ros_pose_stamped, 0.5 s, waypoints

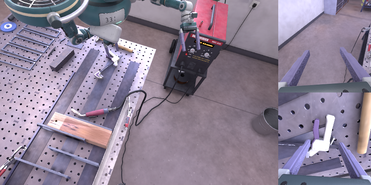R -52 77 58, 18 13 -97, -36 93 6, 74. L 337 377 366, 84 -21 -51, -22 -97 4, 80. Camera 798 -281 1071, -40 32 -86, 46 88 11
right_pose: {position: {x: -0.0521, y: 0.0772, z: 0.0579}, orientation: {x: -0.178, y: 0.978, z: 0.048, w: 0.102}}
right_gripper: {position: 0.0744}
left_pose: {position: {x: 0.3370, y: 0.3768, z: 0.3660}, orientation: {x: 0.864, y: -0.087, z: 0.491, w: 0.073}}
left_gripper: {position: 0.0800}

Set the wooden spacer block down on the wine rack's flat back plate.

right_pose: {position: {x: -0.0084, y: 0.0015, z: 0.0834}, orientation: {x: -0.304, y: 0.943, z: 0.007, w: 0.135}}
right_gripper: {position: 0.0268}
